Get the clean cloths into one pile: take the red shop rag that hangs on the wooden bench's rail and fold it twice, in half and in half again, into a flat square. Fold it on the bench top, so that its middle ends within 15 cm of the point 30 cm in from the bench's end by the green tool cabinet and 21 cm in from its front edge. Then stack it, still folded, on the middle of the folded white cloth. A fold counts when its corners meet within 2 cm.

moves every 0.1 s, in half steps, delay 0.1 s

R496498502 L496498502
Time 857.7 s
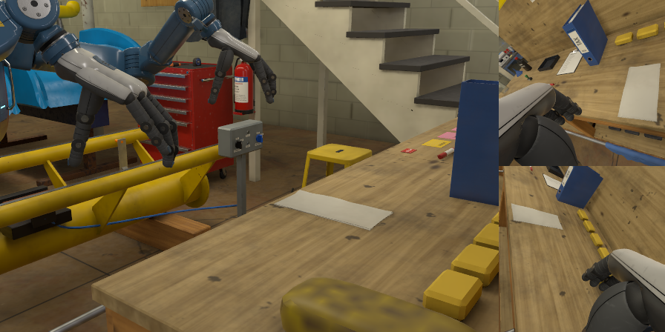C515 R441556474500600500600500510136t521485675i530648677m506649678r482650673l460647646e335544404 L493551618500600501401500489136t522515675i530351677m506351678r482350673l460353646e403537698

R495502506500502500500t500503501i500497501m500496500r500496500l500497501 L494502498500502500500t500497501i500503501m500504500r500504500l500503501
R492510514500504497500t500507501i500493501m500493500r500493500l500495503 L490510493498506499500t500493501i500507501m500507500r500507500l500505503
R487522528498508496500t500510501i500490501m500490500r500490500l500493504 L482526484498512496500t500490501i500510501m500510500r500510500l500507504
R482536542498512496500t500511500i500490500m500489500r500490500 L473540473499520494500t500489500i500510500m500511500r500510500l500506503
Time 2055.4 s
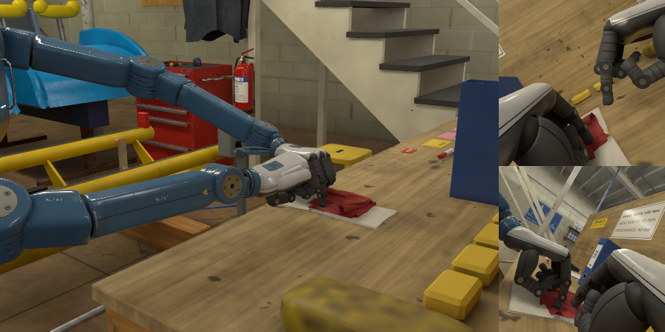C515 R532604551550574545567434533000t531564615i531583681m508563606r486557594l469554586e390577451 L545614574535583456435555552000t530438614i530425677m508453617r488456604l469445585e414541665

R497506528490500507500
R499508536485498507500
R500512537485498507500
R500516534488498506500
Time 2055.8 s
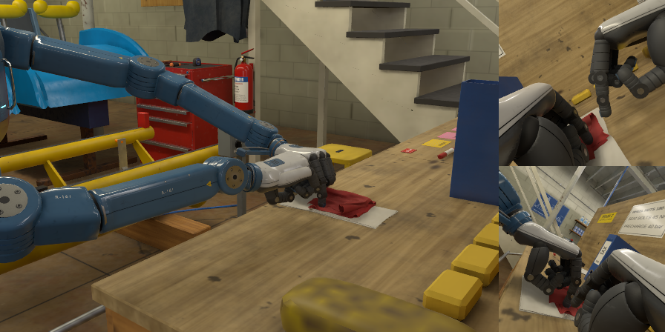C515 R532607556546579540570440539000t531564615i531583681m508563606r486557594l469554586e393577454 L545614574535583456435555552000t530438614i530425677m508453617r488456604l469445585e414541665

R499520526491500506500
R500522517
R500520510
R500518507
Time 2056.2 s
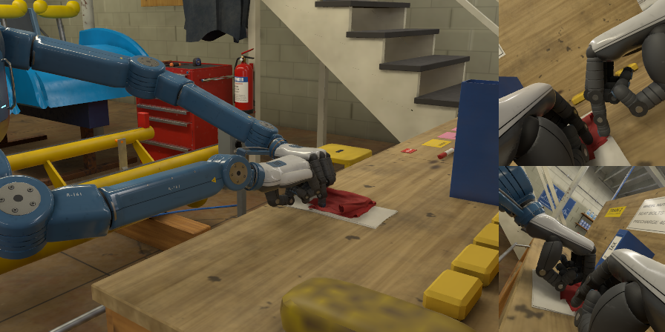C515 R532612561543583536572444542000t531564615i531583681m508563606r486557594l469554586e396578460 L545614574535583456435555552000t530438614i530425677m508453617r488456604l469445585e414541665

R498514506
R498512503
R497508500
hold
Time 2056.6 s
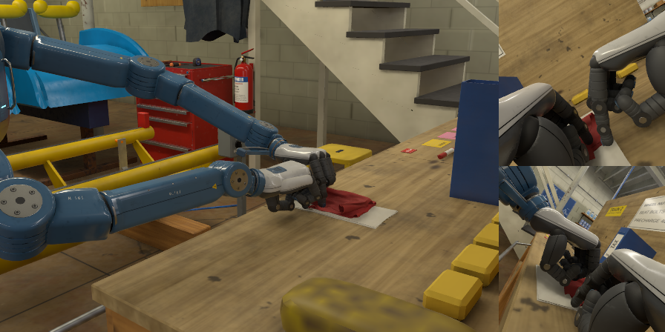C515 R532616561544583536571444542000t531564615i531583681m508563606r486557594l469554586e395580461 L545614574535583456435555552000t530438614i530425677m508453617r488456604l469445585e414541665

R499502502
hold
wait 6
L499500502
L500500503
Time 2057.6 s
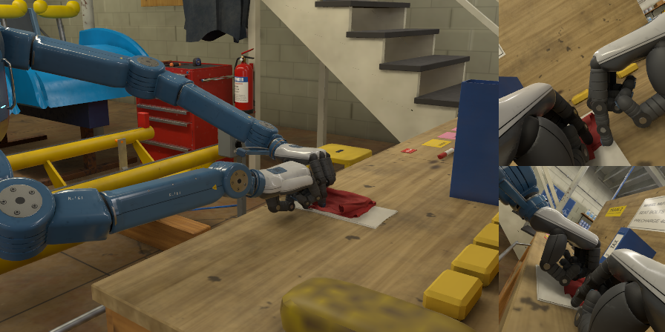C515 R532616561544582536571444542000t531564615i531583681m508563606r486557594l469554586e395580461 L545614574535583456435555552000t530438614i530425677m508453617r488456604l469445585e414542665

L499500504
L501500506
L503500507
L503500507
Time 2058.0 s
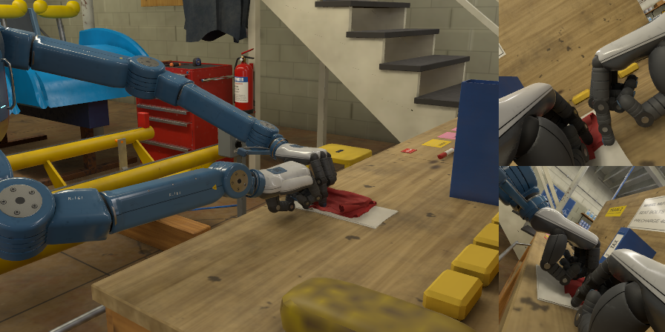C515 R532616561544582536571444542000t531564615i531583681m508563606r486557594l469554586e395580461 L546614575535583456435555552000t530438614i530425677m508453617r488456604l469445585e414542664

L502500504
L500500503
R496502502
hold
hold
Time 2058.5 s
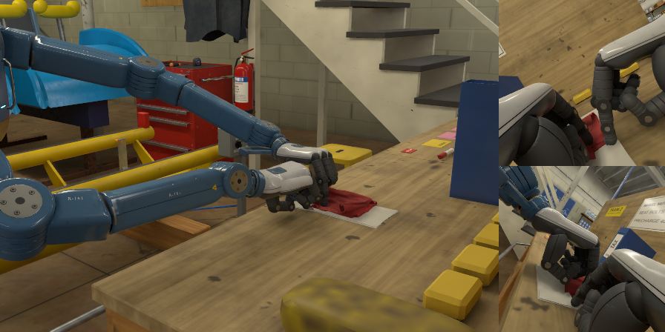C515 R532616561544582536571444542000t531564615i531584681m508563606r486557594l469554586e395580461 L547614575534583455435555552000t530438614i530425677m508453617r488456604l469445585e415542663

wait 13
R496498502
R496494502
R496486499
R494480495
R494474491501500498500 L498500503
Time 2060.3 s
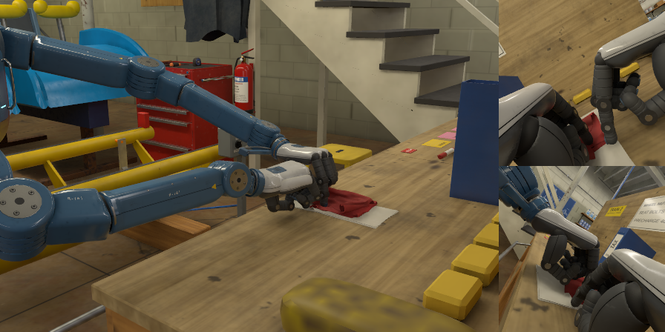C515 R532615561544583536571444542000t531564615i531583681m508563606r486557594l469554586e395580461 L547614575534583455435555552000t530438614i530425677m508453617r488456604l469445585e415542663

R492474487505500496500
R494474478509500494500
R495476472512500494500
R497476470512502494500
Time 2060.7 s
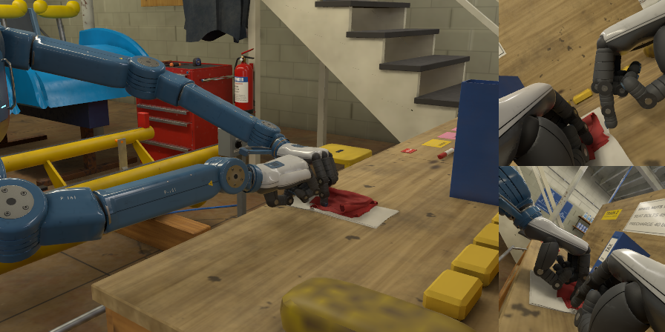C515 R531610558546580538570441540000t531564615i531583681m508563606r486557594l469554586e393579457 L547614575534583455435555552000t530438614i530425677m508453617r488456604l469445585e415542663

R494480474512502494500
R494486484509500494500
R497490490505500496500
R498494496
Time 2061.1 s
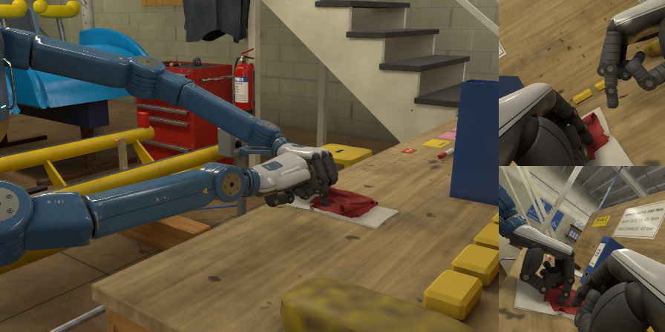C515 R531605552550575544568435534000t531564615i531583681m508563606r486557594l469554586e390578452 L547614575535583456435555552000t530438614i530425677m508453617r488456604l469445585e415542663

hold
hold
L496496502
L496492502
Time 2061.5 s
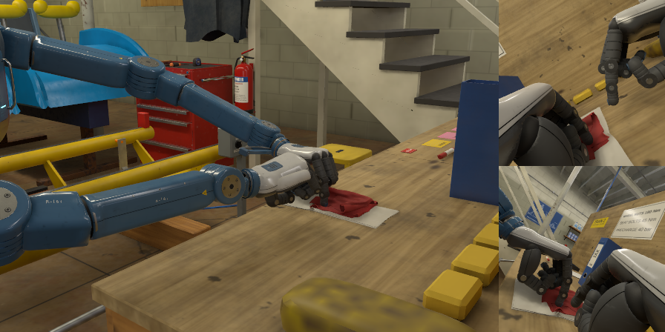C515 R531605551550574545567434533000t531564615i531583681m508563606r486557594l469554586e390578451 L547614575534583456435555552000t530438614i530425677m508453617r488456604l469445585e415542663

L496484502
L496476502501500498500
L493472507504500498500
L489474515506498495500
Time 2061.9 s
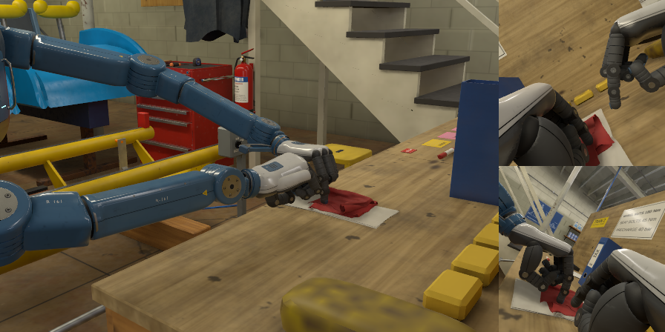C515 R531605551550574545567434533000t531564615i531583681m508563606r486557594l469554586e390578451 L547611575535583456435555552000t530438614i530426677m508453617r488456604l469445585e415539665

L489474526513494489500
L484480533516492484500
L482482539515494486500
L482490542513496489500
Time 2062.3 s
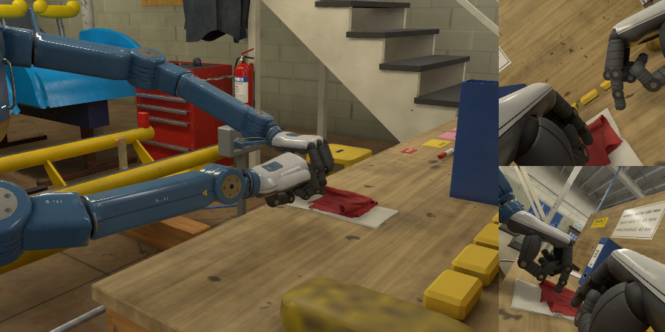C515 R531605551550574545567434533000t531564615i531583681m508563606r486557594l469554586e390578451 L545606581543583465437555554000t530438614i530426677m508453617r488456604l469445585e413535675

L485498541507498493500
L486508539504500498500
L489510539
L489510536500500500500
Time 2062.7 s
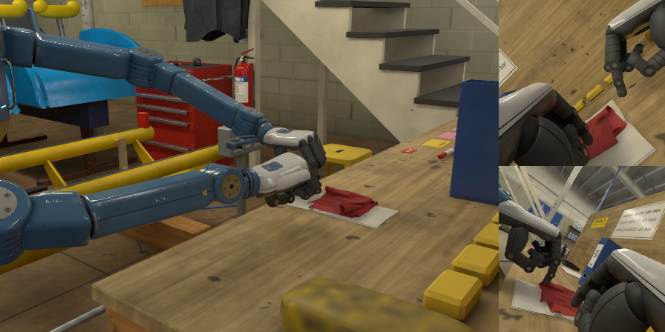C515 R531605551550574545567434533000t531564615i531583681m508563606r486557594l469554586e390578451 L542606589548583472438555556000t530438614i530426677m508453617r488456604l469445585e410536684

R496496502 L490508527
L493504520
L496500509
hold
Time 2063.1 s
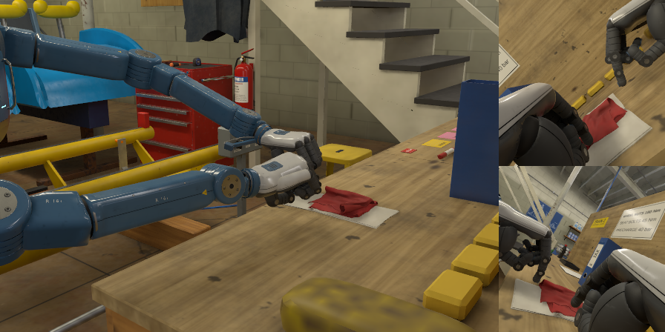C515 R531605551550574545567434533000t531564615i531583681m508563606r486557594l469554586e390577451 L541608596549583472438555556000t530438614i530426677m508453617r488456604l469445585e407537689

hold
hold
R497498508497498500500 L499494494496500502500
R498498513493494500500 L501492486494502505500
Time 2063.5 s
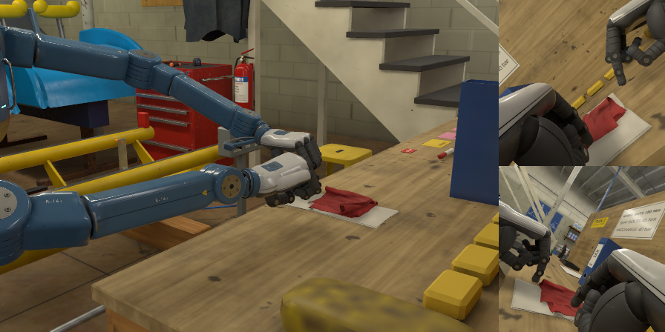C515 R531605551550574545567434534000t531564615i531583681m508563606r486557594l469554586e390577451 L541608596548583472438555556000t530438614i530426677m508453617r488456604l469445585e407537689

R499496519487488501500 L504492474490506510500
R498498523482486504500 L507492463486508512500
R498500523480486503500 L506492460483506513500
R496504526482486504500 L505494459486506512500
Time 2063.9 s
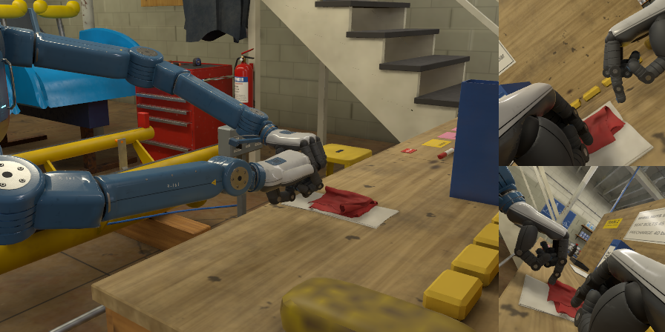C515 R532606555545579541565439546000t531564615i531583681m508563606r486557594l469554586e396567449 L542607588540584463436555554000t530438614i530426677m508453617r488456604l469445585e410535683

R497506525486490502500 L502496462491504509500
R498510523492494501500 L500500466495502504500
R497516528 L499506470
R500512527 L499508474
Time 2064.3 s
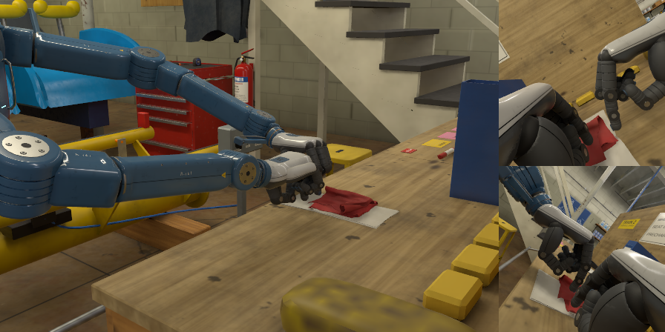C515 R532609559542583537562444555000t531564615i531583681m508563606r486557594l469554586e403556451 L543608579534583456435555553000t530438614i530426677m508453617r488456604l469445585e414535674

R499516522 L498510479
R498514516 L497510483
R496514512 L496512492
R495512506 L496512499
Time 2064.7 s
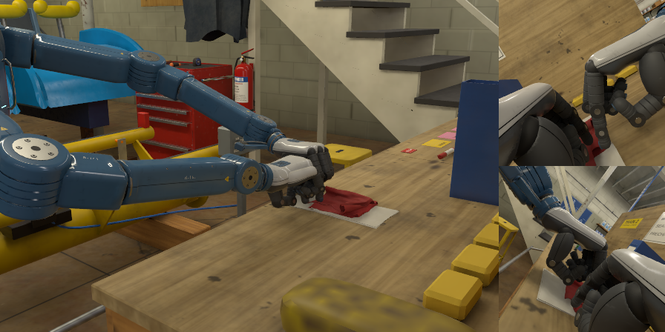C515 R533613563542583537562444555000t531564615i531583681m508563606r486557594l469554586e405558455 L544610575534583456435555553000t530438614i530426677m508453617r488456604l469445585e414537669

R495510504 L496512499
R495510504 L496510499
R495506504 L496508502
R494504505 L496504502
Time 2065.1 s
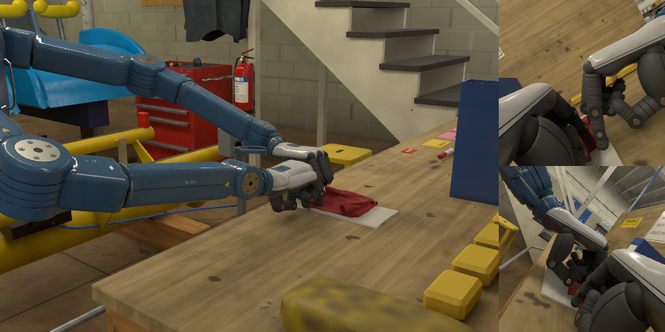C515 R533615563542583537562444555000t531564615i531583681m508563606r486557594l469554586e405559456 L544613575535583456435555553000t530438614i530426677m508453617r488456604l469445585e414540667

hold
hold
R495504504 L499502502
hold
L502500501
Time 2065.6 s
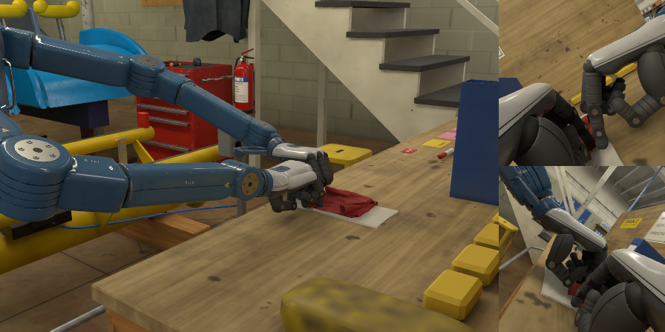C515 R533615563542583537562444555000t531564615i531583681m508563606r486557594l469554586e405559456 L544614575535583456435555552000t530438614i530426677m508453617r488456604l469445585e414541667

L504500501
L506500502
L508500503
L508500503
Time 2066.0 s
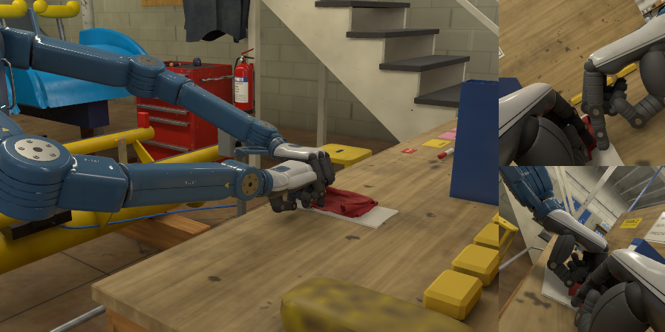C515 R533615563542583537562444555000t531564615i531583681m508563606r486557594l469554586e405559456 L545614574535583456435555553000t530438614i530426676m508453617r488456604l469445585e414541665

L505500504
L503500502
hold
hold
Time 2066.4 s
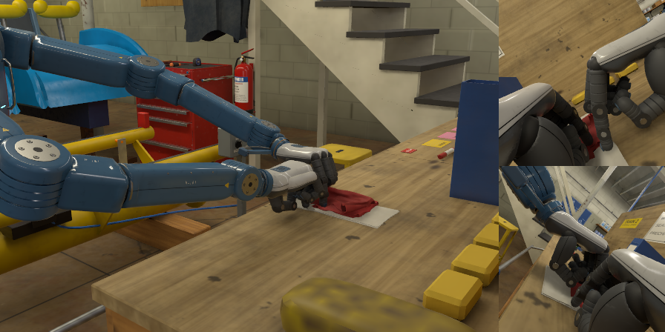C515 R533615563542583537562444555000t531564615i531584681m508563606r486557594l469554586e405559456 L546614574534583456435555553000t530438614i530426676m508453617r488456604l469445585e415541663

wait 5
R494500505
R493496503
R493488503
R493480500
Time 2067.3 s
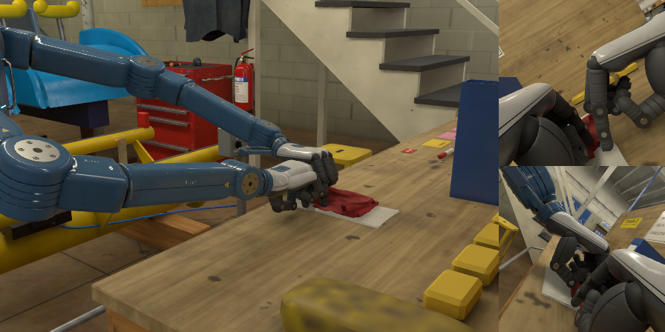C515 R533615563542583537562444555000t531564615i531584681m508563606r486557594l469554586e405559456 L547614574535583456435555553000t530438614i530427676m508453617r488456604l469445585e415541663

R491474496503502500500
R491474489508506499500
R490476480513510499500 L498500503
R490476476517512497500
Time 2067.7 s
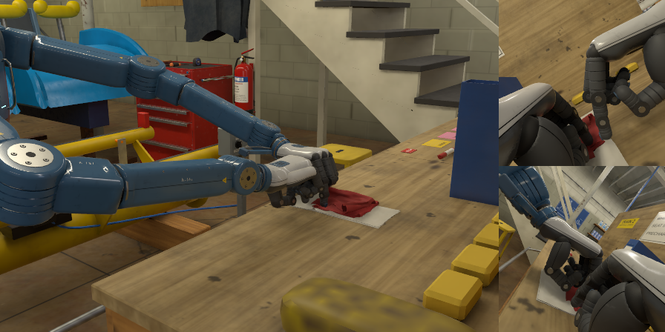C515 R533611561543582538563442552000t531564615i531583681m508563606r486557594l469554586e403562454 L547614574535583456435555553000t530438614i530426676m508453617r488456604l469445585e415541663

R491478471518514496500
R491482474518514496500
R494486481514510498500
R495490489508508499500
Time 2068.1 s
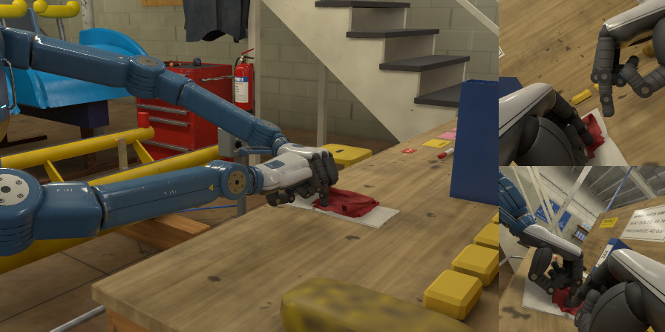C515 R531606555548576544567436538000t531564615i531583681m508563606r486557594l469554586e393574452 L547614574535583456435555553000t530438614i530426676m508453617r488456604l469445585e415541662

R498494496504504498500
hold
hold
hold
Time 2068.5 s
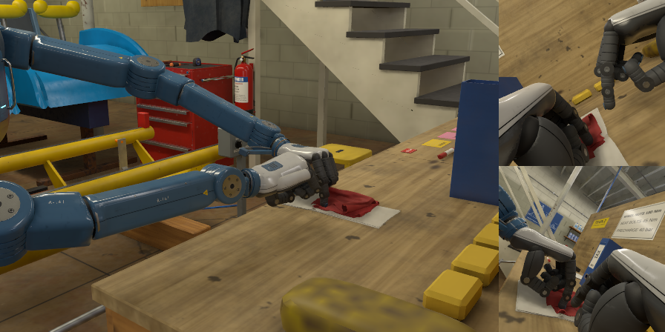C515 R532605553550574546567434533000t531564615i531583681m508563606r486557594l469554586e390578453 L547614574535583456435555553000t530438614i530426676m508453617r488456604l469445585e415541662

L496496505
L496492505
L498484503
R496496502 L496476502
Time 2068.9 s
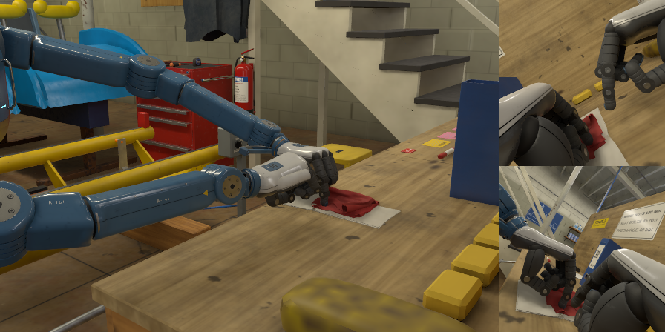C515 R532605553550574546567434533000t531564615i531583681m508563606r486557594l469554586e390578453 L547613575535583456435555553000t530438614i530426677m508453617r488456604l469445585e415541663

R496496505 L495472506501498498500
R497498508 L493472513505498496500
R499498514 L491474526509496491500
R502498518 L489478536513494489500
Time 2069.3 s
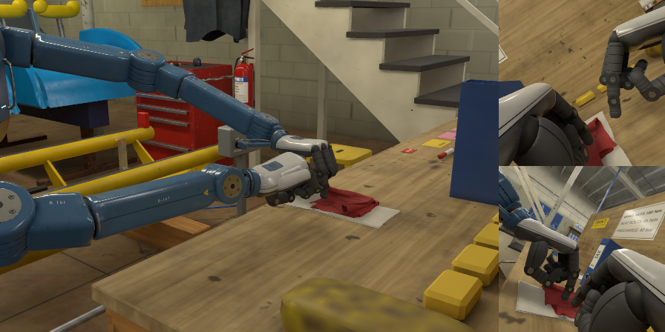C515 R532605554550574546567434533000t531564615i531583681m508563606r486557594l469554586e390579453 L547608577537583459435555553000t530438614i530426677m508453617r488456604l469445585e415536667

R504500522499500502500 L490484542514494488500
R507500525495500504500 L491488543514494488500
R509500529490496507500 L490498542511496491500
R511500533486492512500 L491504540507498493500
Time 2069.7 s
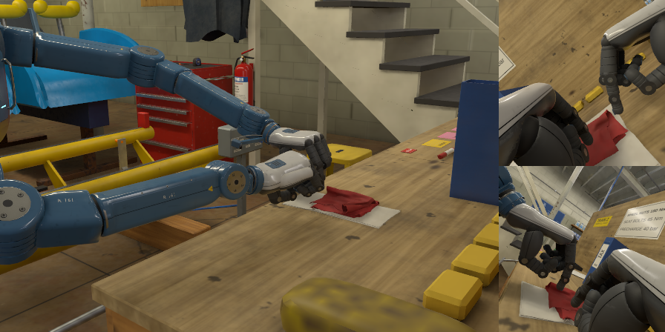C515 R533606559548576544568436535000t531564615i531583681m508563606r486557594l469554586e393579457 L545605586547583470437555555000t530438614i530426677m508453617r488456604l469445585e412534678

R515496533481492516500 L492514539
R515498533477490518500 L491520536
R511500530481492516500 L492520531
R509500521486494512500 L495518524
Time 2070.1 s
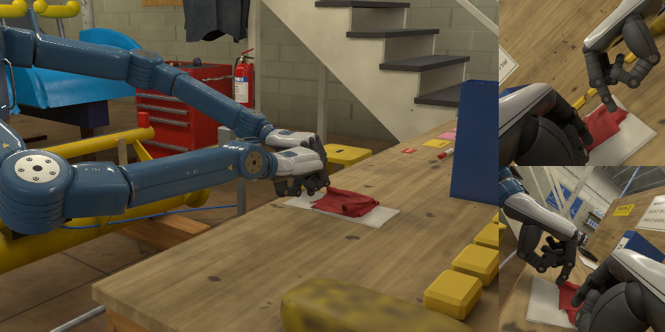C515 R537608565536586536572450548000t531564615i531583681m508563606r486557594l469554586e404567461 L544608594548583472438555556000t530438614i530426677m508453617r488456604l469445585e409537685

R503504517491496509500 L496516512
R503504512 L496516505
R503508507 L496514499
R503506507 L496510499
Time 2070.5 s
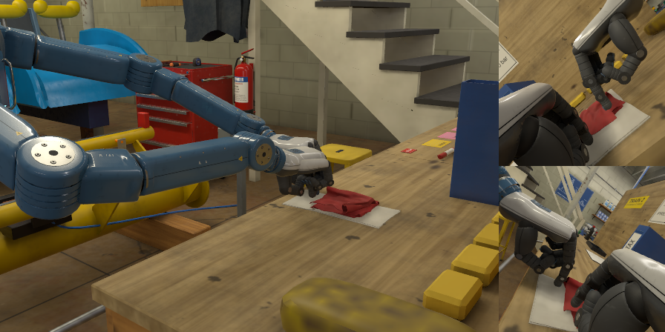C515 R538610568531590532573456552000t531564615i531583681m508563606r486557594l469554586e410562465 L544613596548583472438555556000t530438614i530426677m508453617r488456604l469445585e408541686

R500504507 L497508500
R498502506 L497506500
hold
L499506502
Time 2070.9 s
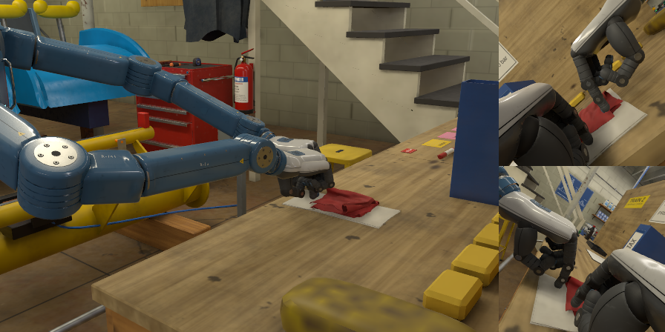C515 R538611569531590532573456552000t531564615i531583681m508563606r486557594l469554586e410563467 L544614596548583472438555556000t530438614i530425677m508453617r488456604l469445585e408542685

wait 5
R497498500
hold
hold
hold
R497498500
R494498498
R491500496
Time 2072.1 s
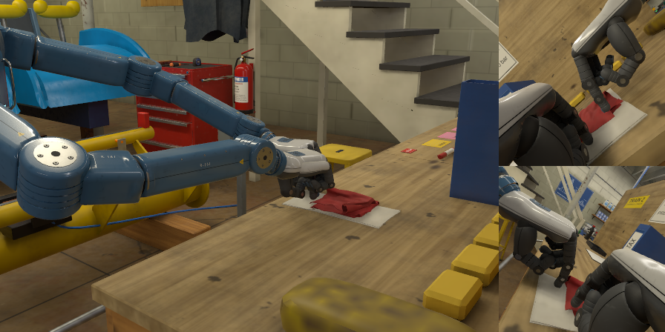C515 R539611568531590532573456552000t531564615i531583681m508563606r486557594l469554586e410563467 L544614596548583472438555556000t530438614i530426677m508453617r488456604l469445585e408543685

R489502495e503496500
R489502495
R490502493
R490506493
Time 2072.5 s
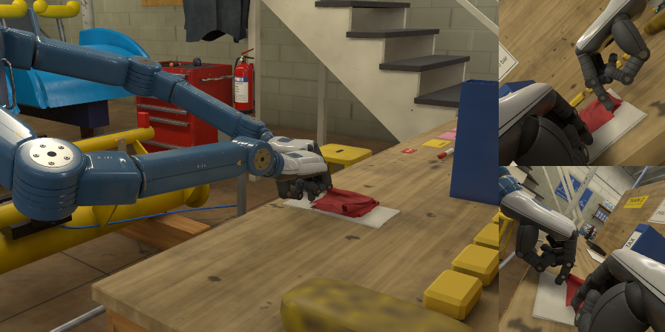C515 R537612567531589532573456552000t531564615i531583681m508563606r486557594l469554586e409563465 L544614596548583472438555556000t530438614i530426677m508453617r488456604l469445585e408543685

R494506495
R498506496
R501506496
R504504495
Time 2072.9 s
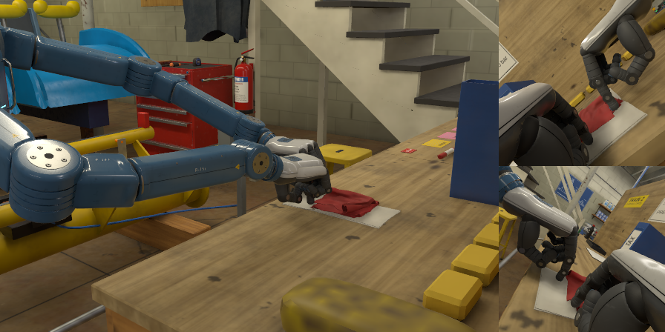C515 R537614565531590532573456552000t531564615i531583681m508563606r486557594l469554586e408563464 L544614596548583472438555556000t530438614i530426677m508453617r488456604l469445585e408543685

R505500496
R506498495
R506496495
R505496494
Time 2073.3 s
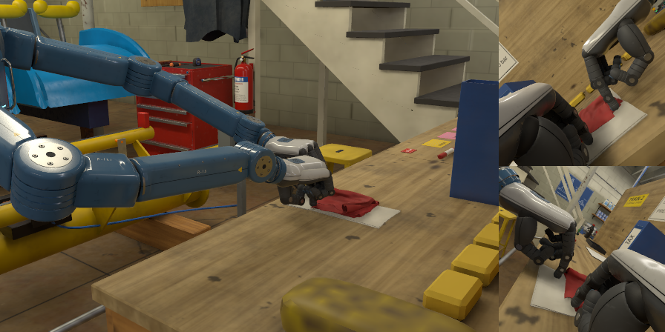C515 R538614564531590532573456552000t531564615i531583681m508563606r486557594l469554586e409563464 L544614596548583472438555556000t530438614i530426677m508453617r488456604l469445585e408543685

hold
R498498499
hold
hold
